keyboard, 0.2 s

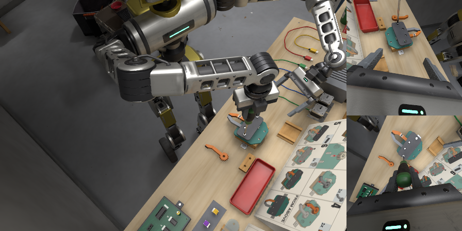R 147 652 359, 2 100 -1, 98 -2 19, 29. L 289 764 463, -71 65 -27, -35 0 94, 110. Base. Camera 881, -13 86 49, 99 15 0

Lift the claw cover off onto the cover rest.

R> d1 q26 x29
